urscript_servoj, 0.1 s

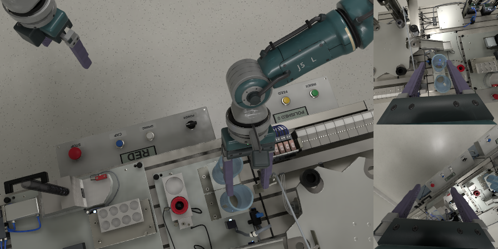R joints 77 8 -79 97 78 -100 86, 295 10 1111, 0 0 -100, 0 100 0, 80. L joints 44 85 -73 118 34 -63 -85, 335 424 1048, 44 37 -82, 67 -75 2, 56. Torso joints 736. Camera 444 357 1733, -22 -13 -97, -50 87 0
servoj([1.3358, 0.1390, -1.3768, 1.6868, 1.3545, -1.7526, 1.5043]) # right
rq_move(0) # right
servoj([0.7741, 1.4854, -1.2767, 2.0516, 0.5883, -1.0973, -1.4876]) # left
rq_move(75) # left
set_torso([0.736])

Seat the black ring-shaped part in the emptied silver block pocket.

servoj([1.3362, 0.1381, -1.3774, 1.6866, 1.3541, -1.7532, 1.5051]) # right
servoj([0.7230, 1.6592, -1.3058, 2.0428, 0.6550, -0.9683, -1.4529]) # left
